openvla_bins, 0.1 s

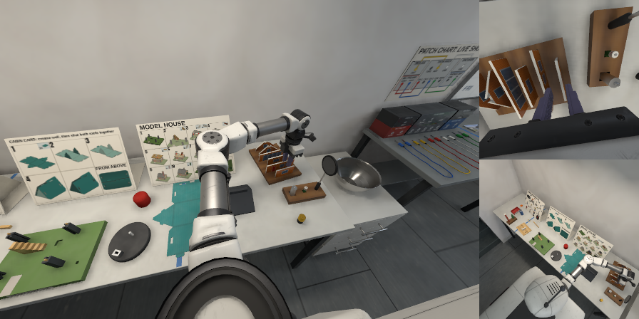R 226 9 765, 0 71 70, 34 66 -67, 26. Base. Camera 652, 0 -71 -70

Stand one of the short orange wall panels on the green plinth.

129 135 133 128 128 128 59 128 128 128
